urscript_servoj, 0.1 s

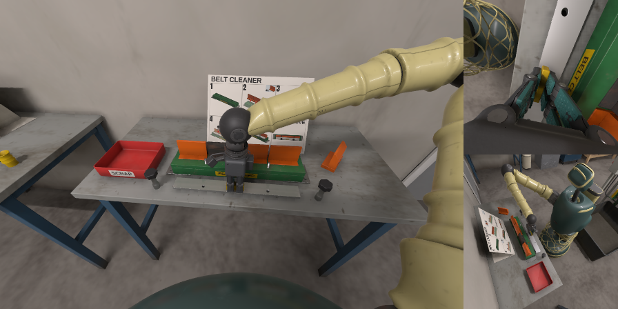R joints 125 37 65 135 109 70 9, 487 -56 832, 0 0 -100, 98 -19 0, 12. Torso joints 431. Camera 134 -9 1287, 74 -7 -67, -10 -99 0
servoj([2.1825, 0.6522, 1.1387, 2.3487, 1.8996, 1.2213, 0.1568])
rq_move(228)
set_torso([0.431])

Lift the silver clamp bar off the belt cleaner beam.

servoj([2.1820, 0.6495, 1.1377, 2.3513, 1.8953, 1.2189, 0.1618])
rq_move(255)
